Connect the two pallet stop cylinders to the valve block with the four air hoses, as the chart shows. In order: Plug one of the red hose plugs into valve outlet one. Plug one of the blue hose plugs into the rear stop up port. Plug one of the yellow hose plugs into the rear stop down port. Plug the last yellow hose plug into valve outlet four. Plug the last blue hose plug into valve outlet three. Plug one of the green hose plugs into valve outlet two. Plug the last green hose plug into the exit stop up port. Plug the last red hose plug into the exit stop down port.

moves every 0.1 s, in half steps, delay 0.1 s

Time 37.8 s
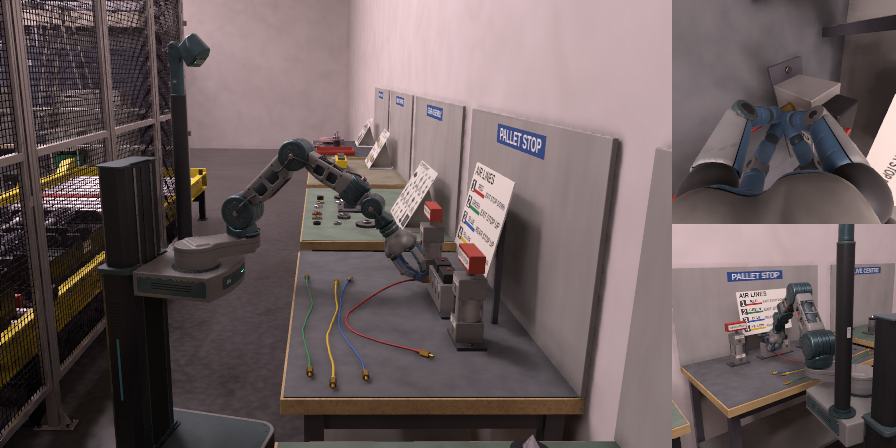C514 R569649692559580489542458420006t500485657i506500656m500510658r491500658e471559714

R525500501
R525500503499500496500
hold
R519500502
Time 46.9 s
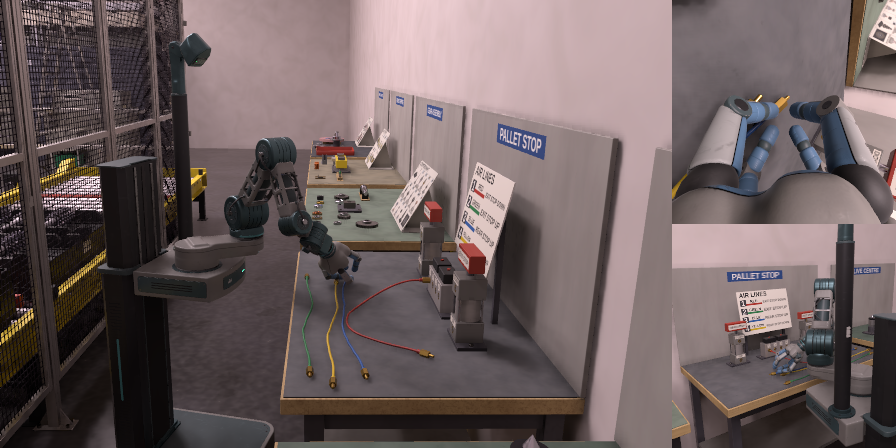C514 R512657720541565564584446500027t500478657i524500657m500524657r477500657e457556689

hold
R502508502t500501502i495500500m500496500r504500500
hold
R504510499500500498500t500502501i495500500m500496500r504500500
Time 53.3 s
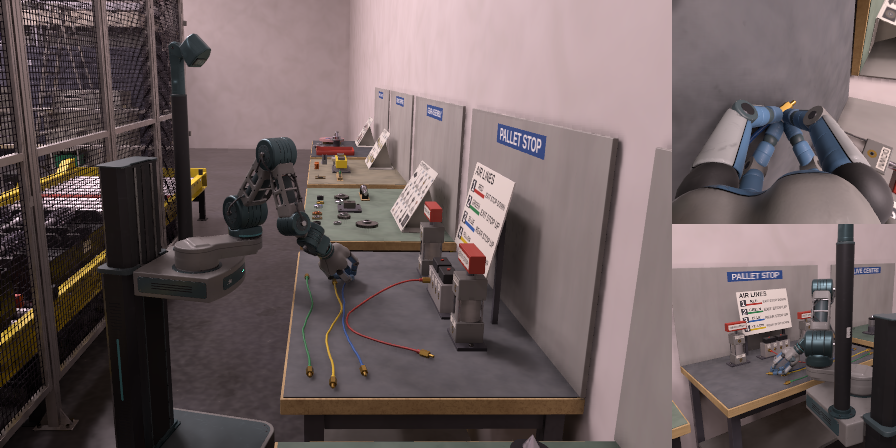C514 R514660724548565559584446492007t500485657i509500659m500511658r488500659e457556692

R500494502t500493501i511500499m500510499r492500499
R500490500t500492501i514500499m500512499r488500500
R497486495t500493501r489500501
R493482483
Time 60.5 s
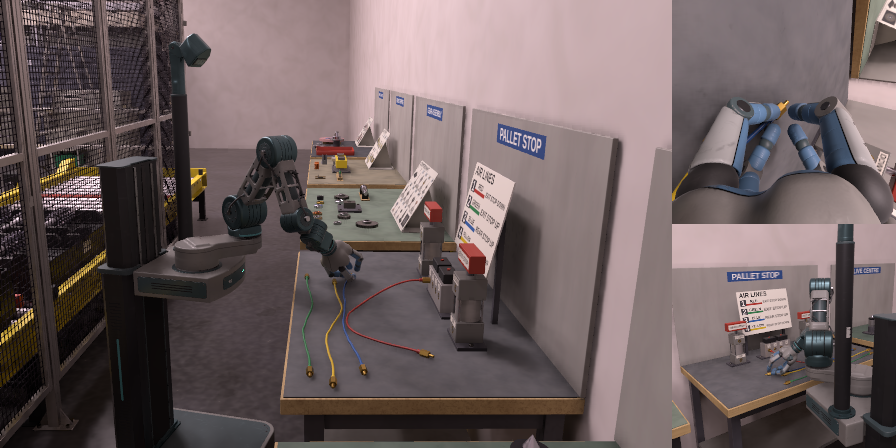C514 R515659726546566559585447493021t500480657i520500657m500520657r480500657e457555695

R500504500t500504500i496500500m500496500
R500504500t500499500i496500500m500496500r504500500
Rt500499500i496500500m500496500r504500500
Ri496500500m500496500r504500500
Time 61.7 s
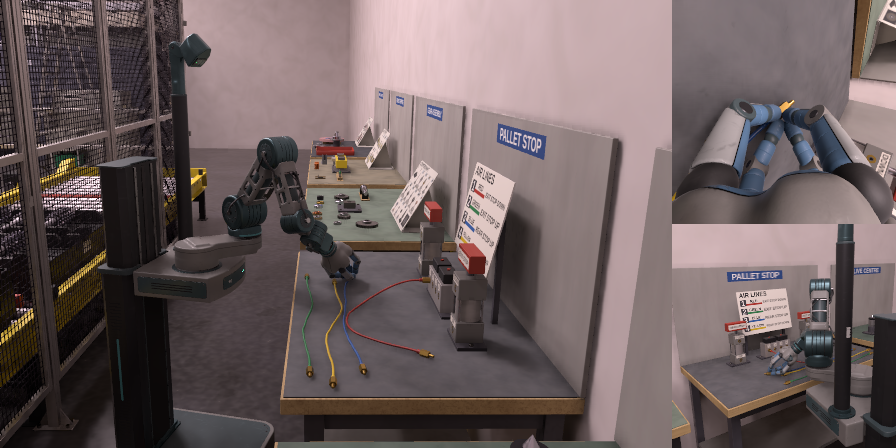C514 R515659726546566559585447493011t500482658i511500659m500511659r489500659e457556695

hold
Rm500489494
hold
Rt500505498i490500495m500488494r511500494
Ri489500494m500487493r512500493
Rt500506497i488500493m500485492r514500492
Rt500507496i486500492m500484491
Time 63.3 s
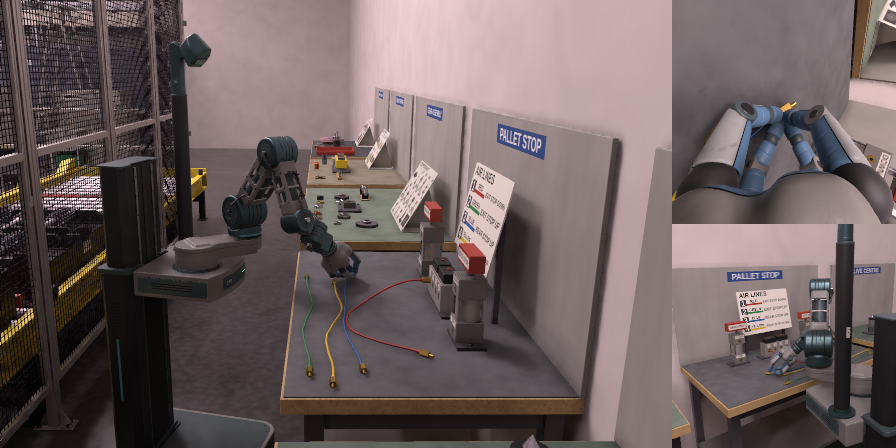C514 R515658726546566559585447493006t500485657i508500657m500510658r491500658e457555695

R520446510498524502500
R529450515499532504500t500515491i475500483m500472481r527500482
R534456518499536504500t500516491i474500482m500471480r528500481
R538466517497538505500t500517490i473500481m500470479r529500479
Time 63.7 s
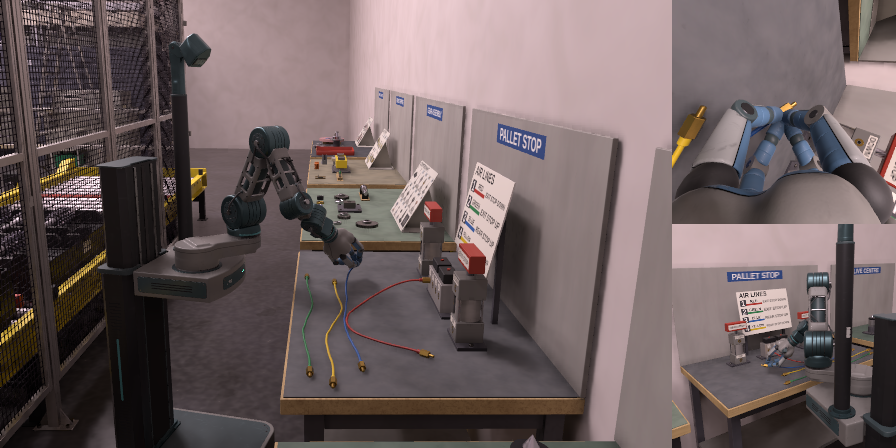C514 R519648728553568551584449481006t500485657i508500657m500510658r491500658e449548707

R541472520497538505500i472500480m500469478r530500479
R545480522497538505500t500518489i472500479m500468477r531500477
R547486521499538504500t500519488i471500478m500468476r532500476
R551492522497538505500t500520488i470500477m500467475
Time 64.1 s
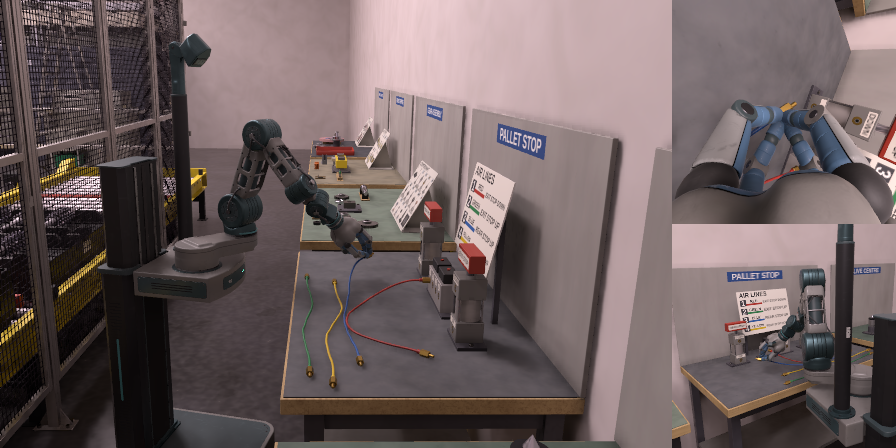C514 R528642732562571534578452459006t500485656i508500657m500510658r491500658e442545720

R554496524497538505500i469500476m500466474r534500474
R554502524497538505500t500521487i468500475m500465473
R555510522497538505500t500522486i467500474m500464472r535500472
R559520519497538505500i466500473m500463471r536500471
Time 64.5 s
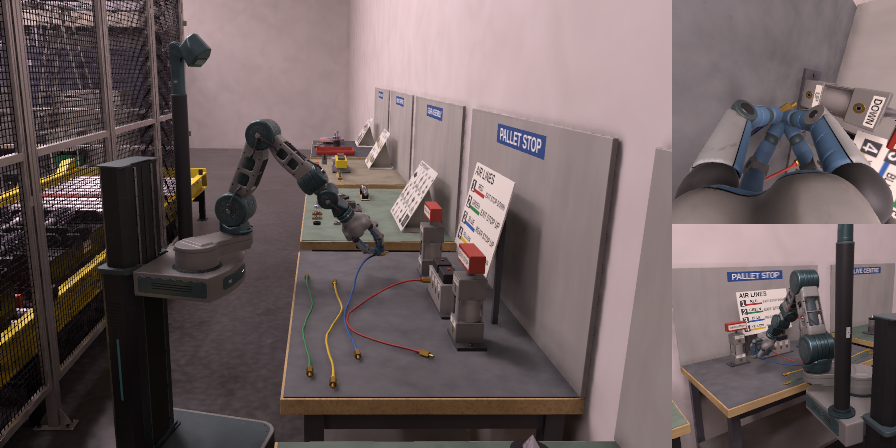C514 R539642736566574516566454440006t500485656i508500657m500510658r491500658e443546730

R559528519496536503500t500523485i466500472m500462470r537500470
R554536514496532503500t500524485i465500471m500462469r538500469
R549538509496528503500t500524484i464500470m500461468r539500468
R537536503496522503500t500525484i463500469m500460467r540500467
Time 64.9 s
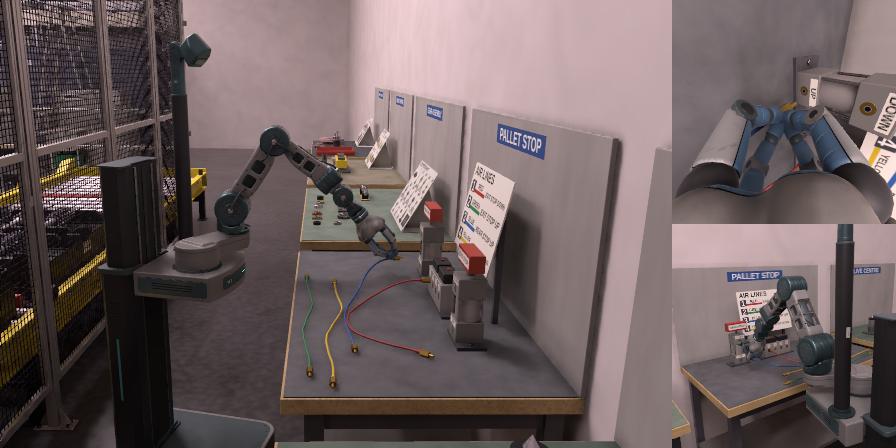C514 R551647739565576498550455426006t500485656i508500657m500509658r491500658e453552739

R527530501498514502500t500526483i462500468m500459466r540500466
R512518498t500526482i462500467m500458464r541500464
R504508497
Rt500522486i467500474m500464472r536500472
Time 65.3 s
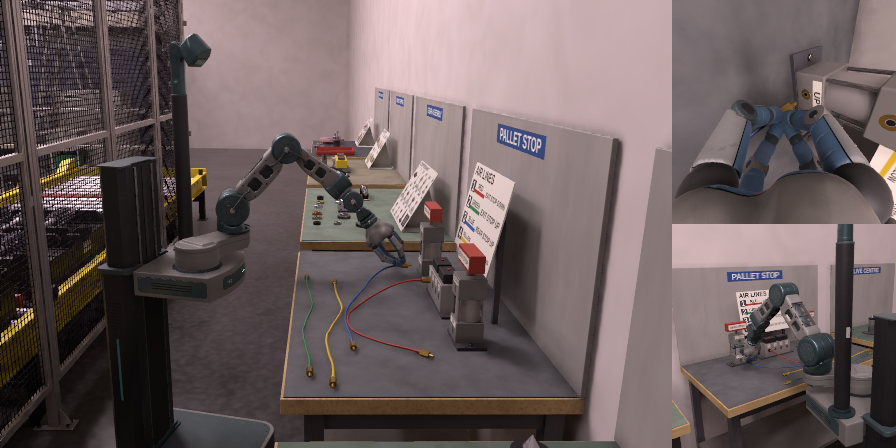C514 R558653739563577490542455421005t500485656i508500657m500509658r491500658e460558742

hold
hold
R509502502500506502500
R517502505501510504500
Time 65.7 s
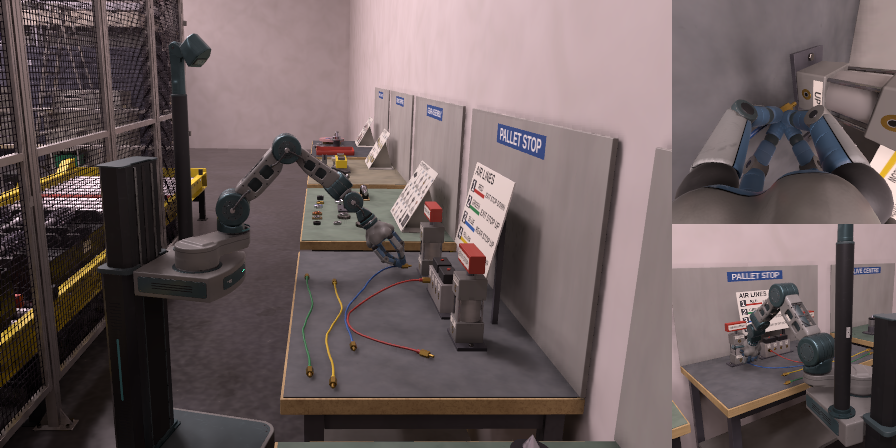C514 R558653739563577490542455421006t500485656i508500657m500510658r491500658e460558742

R524502507499512504500
R524502506499510504500
R522500506500506502500
R519500502
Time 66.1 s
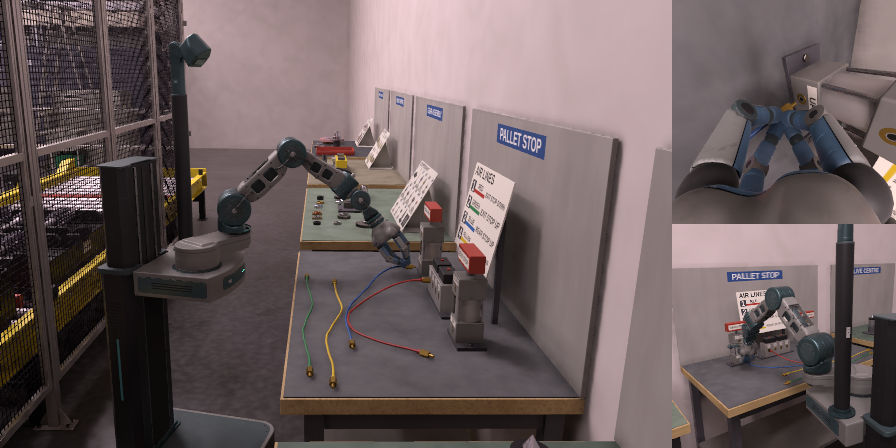C514 R562654740560579485537456418006t500485656i508500657m500510658r491500658e464561744

R516498501
R514498499
R513500502
R514500499t500523485i466500472m500462470r537500470
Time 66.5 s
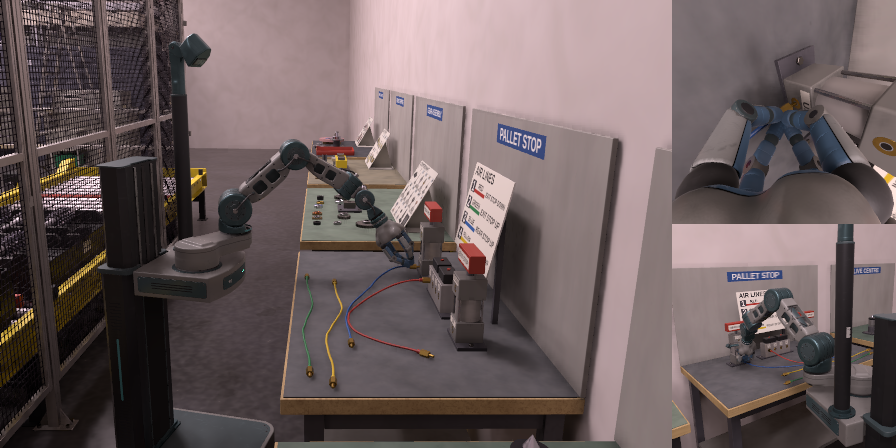C514 R565653741560579485537456418006t500485657i508500657m500510658r491500658e466563744

R512502500t500526482i462500467m500458464r541500464
Rt500529479i459500462m500455459r544500459
Rt500530478i457500460m500454457r545500457
hold
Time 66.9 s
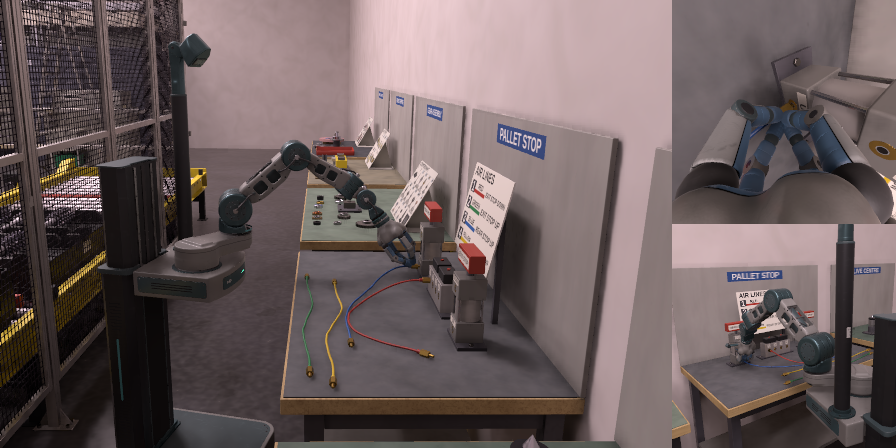C514 R566653741560579485537456418005t500485656i507500657m500509658r491500658e467564744

hold
R512500500
R518500500
R524500499
R527500501
R529500500
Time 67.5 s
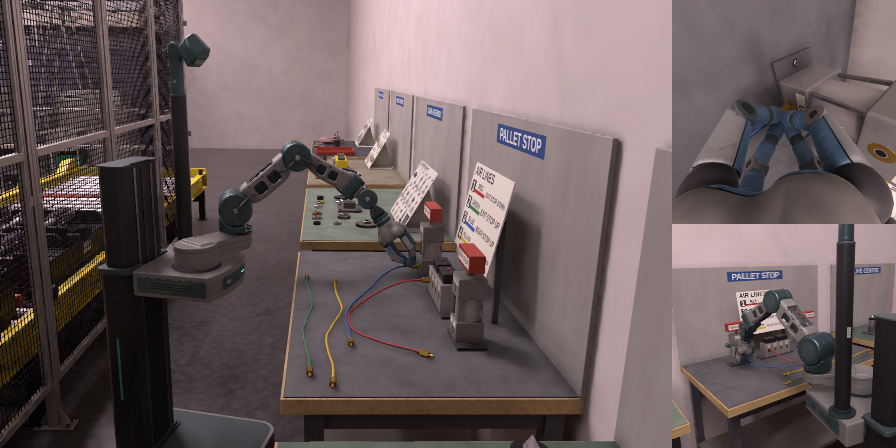C514 R567653741559580485537457418005t500485656i507500656m500509658r491500658e468565744

R524500499
R524500499
R522500500
R516500499
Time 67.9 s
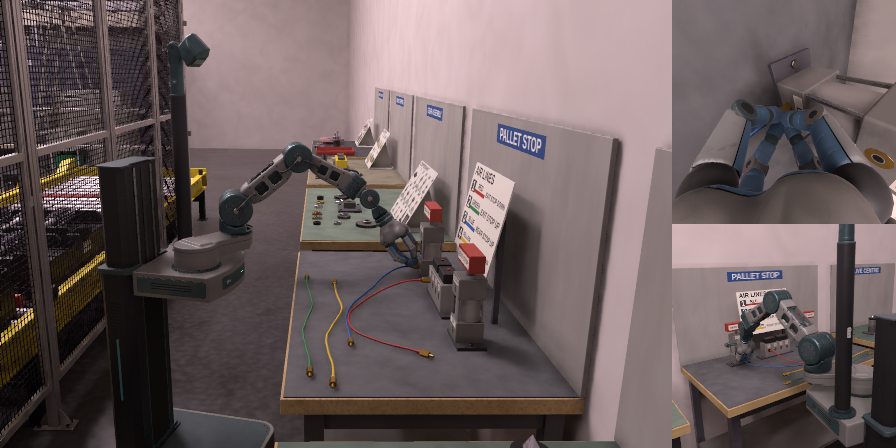C514 R568653741558580485538457418005t500485656i507500656m500509658r491500658e470566744

R508500500
R500500500
R494500499
R491500498
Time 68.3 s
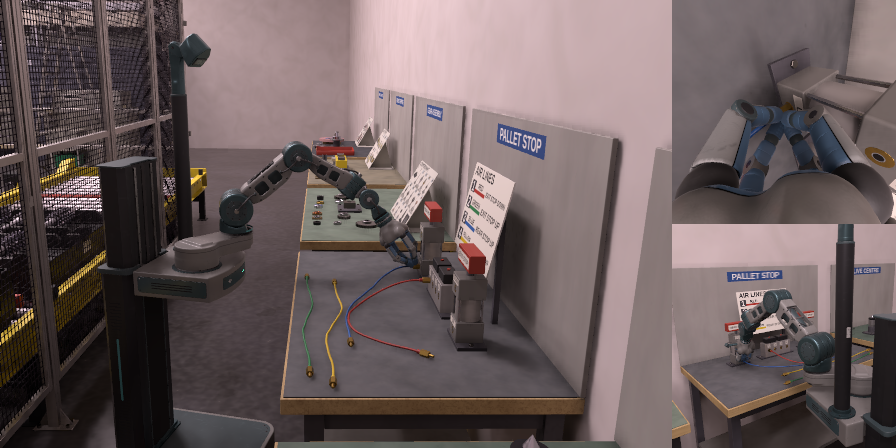C514 R568653741559579485537457418005t500485656i507500656m500509658r491500658e469565744

Rt500527481i461500465m500457462r543500462
Rt500530478i458500460m500454456r545500456
hold
R494500499
R496500501t500527481i462500465m500458462r542500462
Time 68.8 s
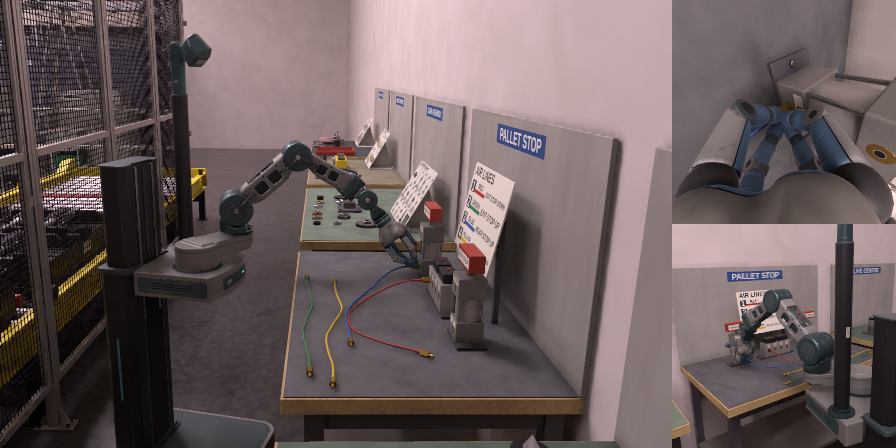C514 R568653741560578485536456418006t500485656i507500656m500509658r491500658e468564744

R500500500t500514491i481500484m500477482r522500482
R502500498t500498499i507500498m500504496r496500496
R500498498t500492501i516500501m500514499r486500499
R492488500t500491502i515500502r484500500
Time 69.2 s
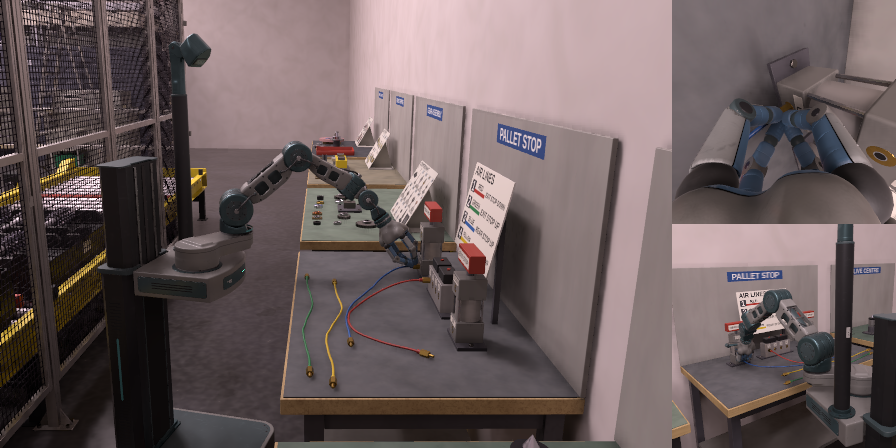C514 R568653741560579485537456418009t500484655i510500655m500512656r489500656e468565744

R484476499m500510502r488500503
R468468494500492500500t500497501r495500501
R450460483502480498500r499500501
R437458472502472498500t500501500
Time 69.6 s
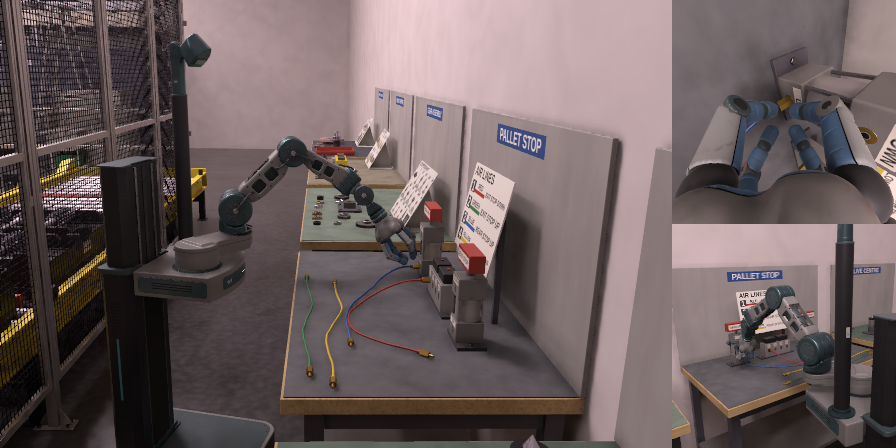C514 R563648740561578487540456419029t500476657i523500657m500523657r476500657e464561743

R428460467504466497500t500501500e428448457
R430470465503462495500
R433480460503460495500
R440490455504460497500
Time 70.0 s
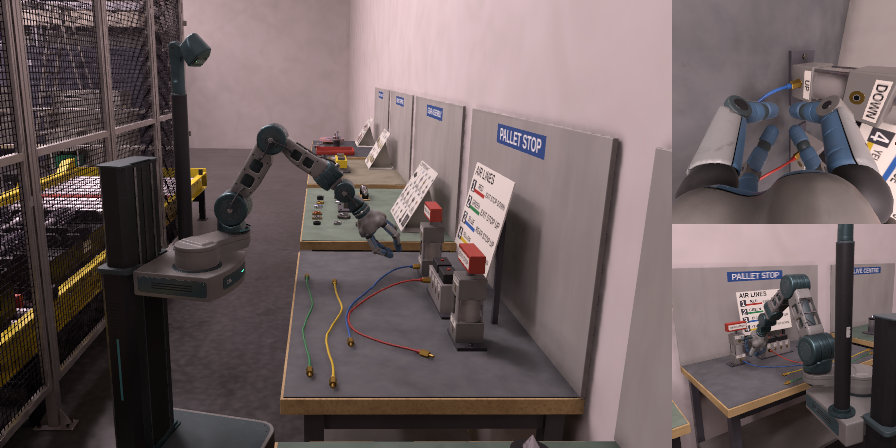C514 R549641734565576504557455431028t500477658i523500657m500524658r476500658e450549735

R444496452504460497500
R446500452504460497500
R447502449504460497500
R449504449505460495500
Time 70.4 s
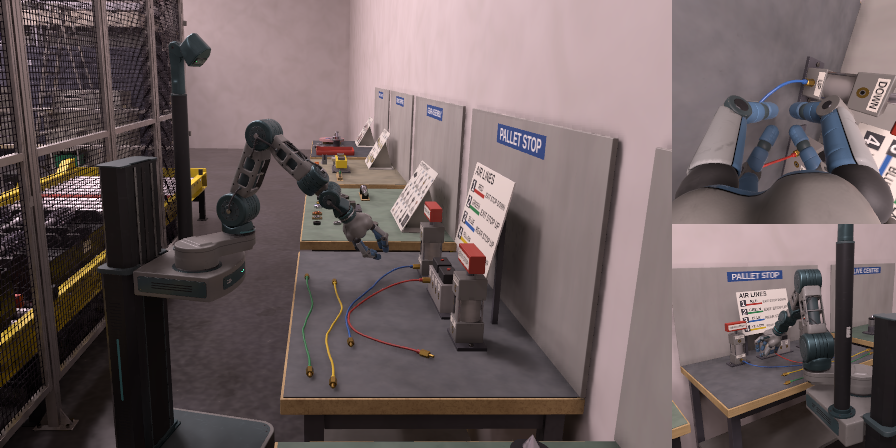C514 R537640725563574523573455449028t500477658i523500657m500524658r476500658e444545724

R449504449505460495500
R449504447503460495500
R449504447503460495500
R447504449505460497500
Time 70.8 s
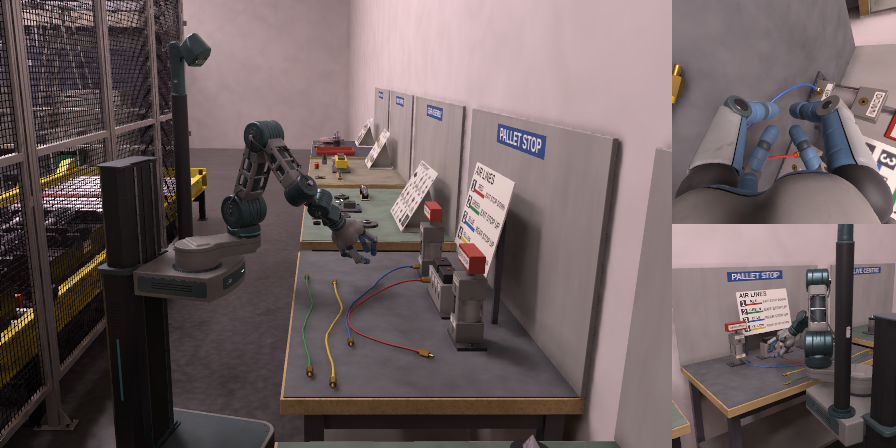C514 R525640715556572542583452470028t500477658i523500657m500524658r476500658e445545710

R447506447505460497500
R449508449503460495500
R449510451503460495500
R453516458504460497500
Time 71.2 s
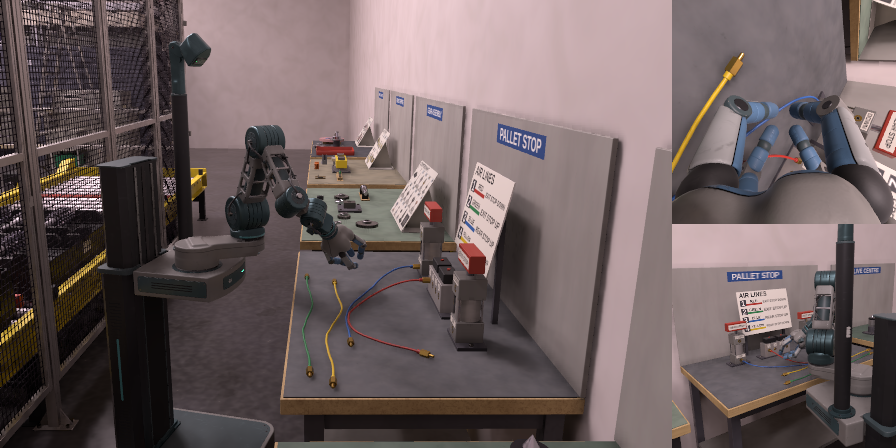C514 R514641705545569557586450493028t500477658i523500657m500524658r476500658e448547694

R455522466504460497500
R461532479504462497500
R469544496503464495500e524536456
R482546510502472498500e527538474
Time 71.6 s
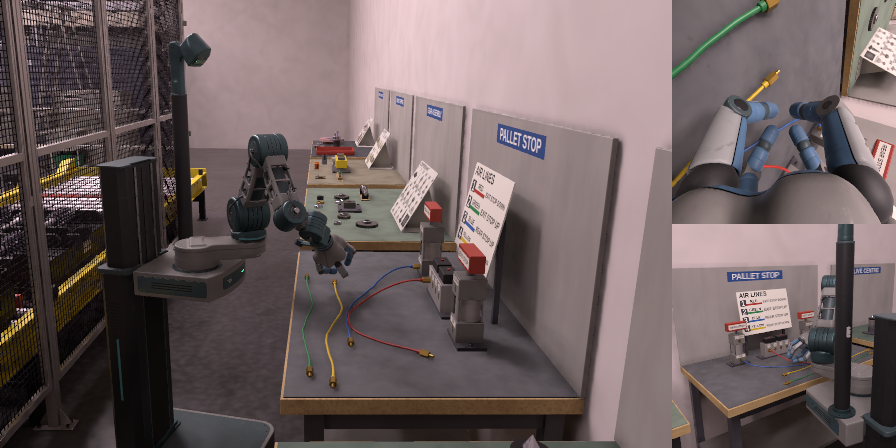C514 R505647700529566569584447516028t500477658i523500657m500524658r476500658e452552680

R491540518502482500500
R497526515500490500500
hold
hold
